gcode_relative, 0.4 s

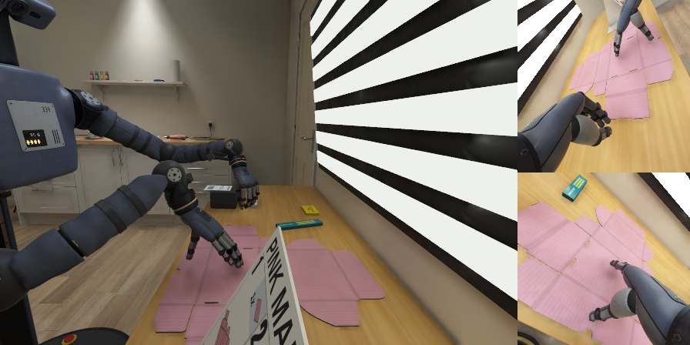R 523 -57 34, -18 0 -98, 98 1 -18, 96, tips 17 14 127, 25 136 106, 4 142 112, -16 136 106, -35 120 90. L 605 226 71, 0 0 -100, -50 86 0, 3, tips 15 -38 125, 21 -56 125, 4 -56 125, -12 -56 122, -27 -59 109. Base. Camera 653 -605 376, 1 98 -22, 100 -1 2

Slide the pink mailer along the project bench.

T1 G91 G1 X38.0 Y-0.9 Z-12.5
